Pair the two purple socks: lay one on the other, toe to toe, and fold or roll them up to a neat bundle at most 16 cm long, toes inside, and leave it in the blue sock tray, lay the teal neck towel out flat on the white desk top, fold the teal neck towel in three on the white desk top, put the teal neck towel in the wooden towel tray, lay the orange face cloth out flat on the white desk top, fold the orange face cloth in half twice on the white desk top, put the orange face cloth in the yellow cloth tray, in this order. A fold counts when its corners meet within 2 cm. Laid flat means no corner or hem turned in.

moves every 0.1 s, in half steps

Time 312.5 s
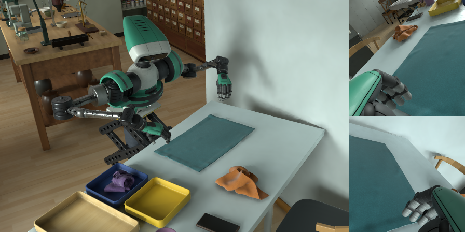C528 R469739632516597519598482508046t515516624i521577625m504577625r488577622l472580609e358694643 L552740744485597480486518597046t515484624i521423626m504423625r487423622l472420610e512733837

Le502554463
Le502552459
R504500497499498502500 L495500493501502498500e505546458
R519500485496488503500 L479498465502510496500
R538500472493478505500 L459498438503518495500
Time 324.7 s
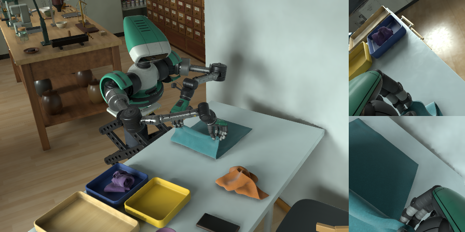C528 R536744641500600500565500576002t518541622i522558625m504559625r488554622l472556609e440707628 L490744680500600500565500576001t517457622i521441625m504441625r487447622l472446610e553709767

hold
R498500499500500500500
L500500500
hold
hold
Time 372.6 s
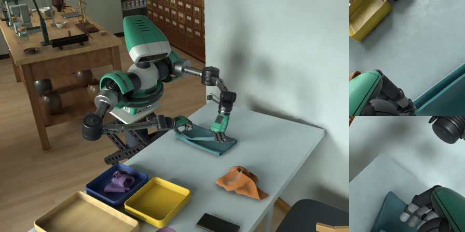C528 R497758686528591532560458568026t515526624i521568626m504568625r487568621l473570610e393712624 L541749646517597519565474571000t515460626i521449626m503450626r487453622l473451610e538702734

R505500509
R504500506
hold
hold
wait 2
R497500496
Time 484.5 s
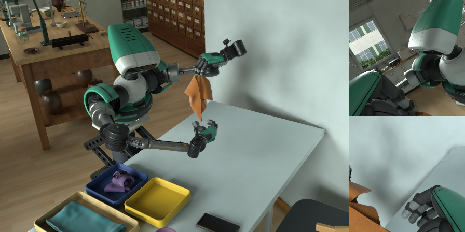C528 R522723641476507597597500524038t515521624i521573625m504573625r487574622l473576610e428704586 L518669670444583503580553527000t517461625i523450625m504450624r488453622l472451610e538689734

R496498527500498500500t500504500i500498500l500499500
R496498527t500499500m500499500
R497498525499498502500t499500500i501500500m499500500l500499500
R498498523i501500500m500499500
R497498521498498499500m499500500r500499500
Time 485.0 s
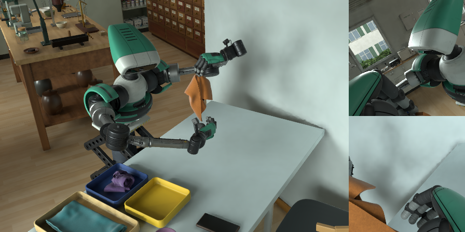C528 R521723648475507597597501525034t515523624i521572625m504572625r487572622l473574610e429703586 L518669670444583503580553527000t517461625i523450625m504450624r488453622l472451610e538689734

R495498520i500499500m500499500
R495498520500498500500i499500500l500499500
R496500518i499499500
R496500518500498500500m500499500
R496500518
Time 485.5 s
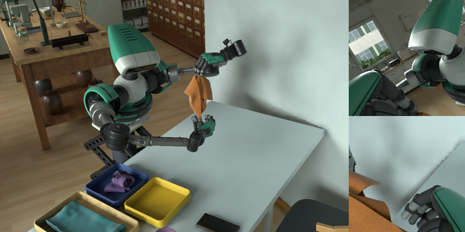C528 R520723652473507596596500527033t515523624i521571625m504571625r487571622l473573610e429703586 L518669670444583503580553527000t517461625i523450625m504450624r488453622l472451610e538689734

R497500516t500501500
R497500516
R495498515
R495498515500498500500
R495498511
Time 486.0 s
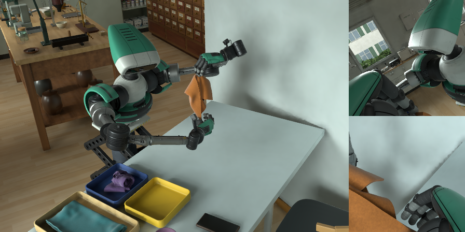C528 R519723656473507596596500527032t515523624i521571625m504571625r487571622l473573610e429703586 L518669670444583503580553527000t517461625i523450625m504450624r488453622l472451610e538689734

R497500507
hold
hold
R499498502t500501500i500498500m500499500r500495500l500495500
Rt501508498i500496499m500498499
Rt500502500i500498500m500498500r500497500l500499500
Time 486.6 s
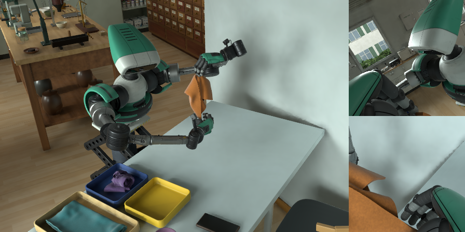C528 R519723657472507596596500528029t515525624i521569625m504570625r487568622l473570610e429703586 L518669670444583503580553527000t517461625i523450625m504450624r488453622l472451610e538689734

Rt500505499i500498500r500497500l500497500
Rt501512497i500494499m500497499
Rt500499500i500501500m501500500r500499500l500498500
Rt501507498i500496499m500498499r500497500l500497500
Rt499493502i500502501m500500501r500501500l500501500
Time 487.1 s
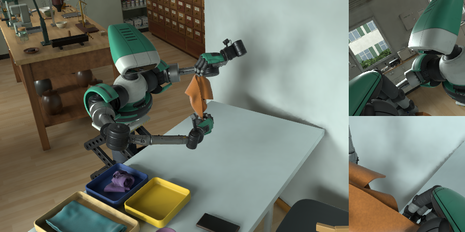C528 R519723657472507596596500528020t516532623i521566625m504568625r487565622l473567610e429703586 L518669670444583503580553527000t517461625i523450625m504450624r488453622l472451610e538689734

Rt499500502i500497501m500497501r500498500l500498500
Rt499498502m500497501
Ri500497500m500495500
Rt501506498i500496499m500498499r500495500l500494500
Rt500503500i500497500m500498500r500497500l500497500
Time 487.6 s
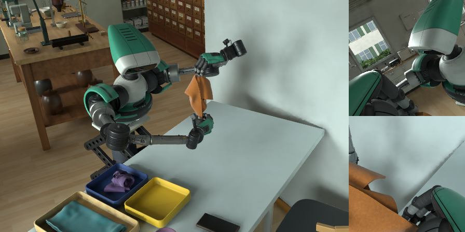C528 R519723657472507596596500528016t515532624i521562625m504563625r487563622l473565610e429703586 L518669670444583503580553527000t517461625i523450625m504450624r488453622l472451610e538689734

Rt500501500i500499500r500495500l500495500
Rt501509497i500495498m500497499
Rt502521492i500489496m500493498r500496500l500496500
Rt503526489i500486495m500492497
hold
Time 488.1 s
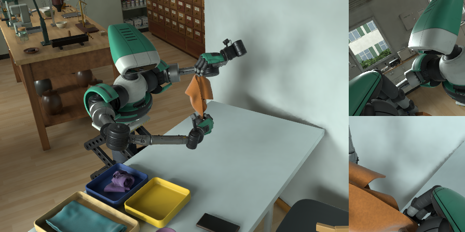C528 R519723657472507596596500528000t516543621i521557624m504557624r487557622l473558610e429703586 L518669670444583503580553527000t517461625i523450625m504450624r488453622l472451610e538689734

hold
Rm500496499r500499500l500499500
Rt502517492i498488496r500498500
Ri498487495l500498500
Rt502518492m501495498
Ri500486495r500499499
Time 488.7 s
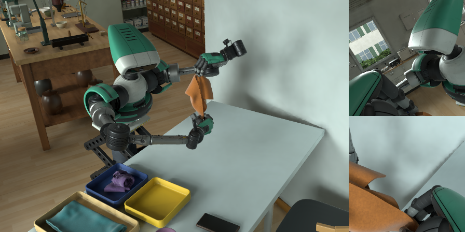C528 R519723657472507596596500528000t515544621i520557624m504556624r488554622l473556610e429703586 L518669670444583503580553527000t517461625i523450625m504450624r488453622l472451610e538689734

Ri500486495
Rt503518491r500499500l500499500
Rt502519491m500494498r500499500
hold
hold
Ri498485495r500499500l500499500
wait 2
Rt503520491i499485494m500494498r500499500
Rl499499500
Rt503521490
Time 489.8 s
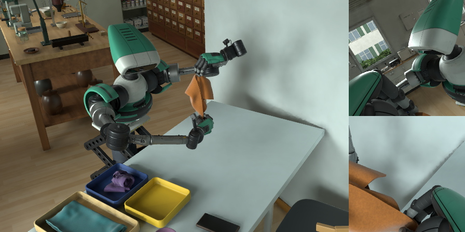C528 R519723657472507596596500528000t515544622i521557626m504555625r488551621l473554610e429703586 L518669670444583503580553527000t517461625i523450625m504450624r488453622l472451610e538689734

Ri499484493m501494497r500499500
Rt503521490
hold
hold
hold
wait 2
